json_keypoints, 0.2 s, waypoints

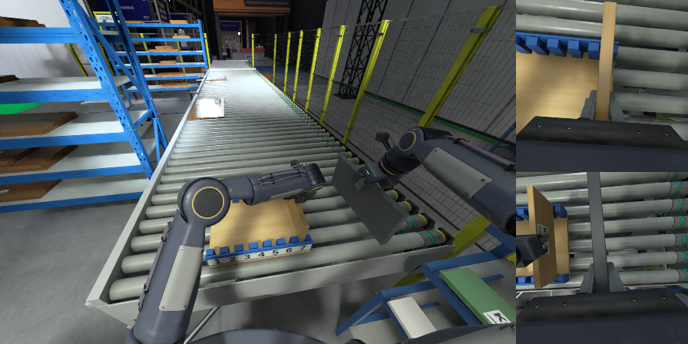R 491 -350 453, 41 7 -91, 18 -98 1, 18. L 565 -142 320, 49 7 -87, 15 -99 1, 18. Base. Head 0 37. Camera 61 -2 836, 80 0 -61, 0 -100 0
{"right": {"points": [441.7, -358.8, 561.9, 487.8, -331.7, 452.8, 494.7, -368.9, 453.0]}, "left": {"points": [506.4, -150.0, 424.0, 568.3, -160.2, 320.0, 562.6, -122.9, 319.8]}, "base": [0.0, 0.0, 0.000], "head": [0.001, 0.649]}

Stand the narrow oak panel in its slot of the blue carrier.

{"right": {"points": [441.0, -358.7, 563.4, 488.9, -340.4, 454.4, 492.5, -360.1, 454.6]}, "left": {"points": [505.6, -150.3, 418.3, 564.3, -151.8, 313.1, 561.2, -131.6, 313.1]}, "base": [0.1, 0.0, 0.000]}
